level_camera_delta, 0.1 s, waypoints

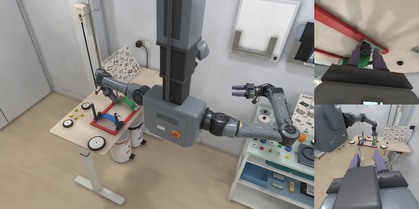R 490 925 1189, -97 14 22, 19 -16 97, 44. L -381 1292 1562, 49 87 0, 3 -1 100, 38. Base. Camera 2228, 0 66 75, 100 1 0

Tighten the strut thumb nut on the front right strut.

R501499501500500500500 L503500496499490498499 B500500500
